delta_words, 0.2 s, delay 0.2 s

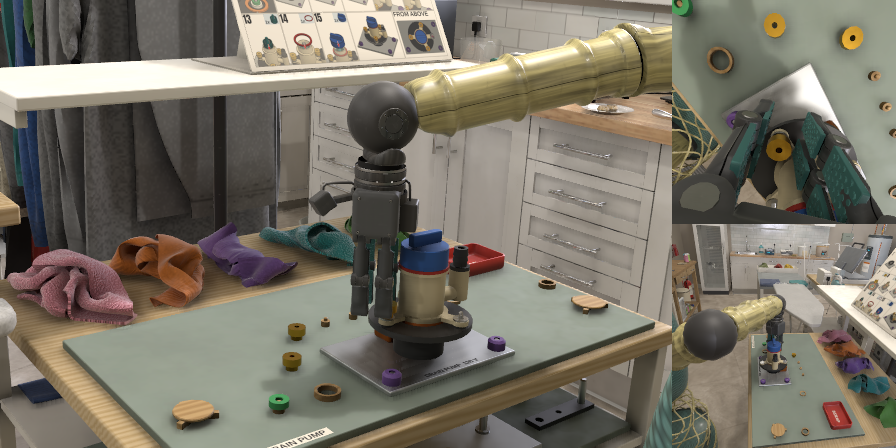R 63 427 1066, 0 100 0, 17 0 99, 32. Camera 533, 1 30 95, 100 -3 0

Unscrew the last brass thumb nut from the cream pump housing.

R right 2 near 10 ccw 35 close 16
